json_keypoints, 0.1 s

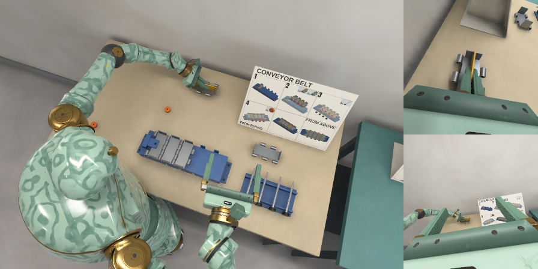R 420 -185 534, 69 72 -7, 72 -69 -2, 110. L 636 310 42, 50 -58 -64, -75 -66 1, 3. Base. Camera 250 -314 1219, 19 33 -93, 86 -50 0
{"right": {"points": [337.5, -271.6, 542.5, 372.9, -140.0, 535.2, 467.0, -229.6, 532.5]}, "left": {"points": [575.4, 379.4, 118.9, 627.2, 302.1, 42.2, 644.7, 317.6, 41.9]}, "base": [0.0, 0.0, 0.000]}

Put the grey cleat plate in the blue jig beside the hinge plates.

{"right": {"points": [336.4, -272.0, 542.8, 371.8, -140.4, 535.5, 465.9, -230.0, 532.9]}, "left": {"points": [574.9, 380.6, 151.7, 628.2, 304.3, 75.3, 643.2, 317.6, 75.1]}, "base": [0.3, -0.1, 0.000]}
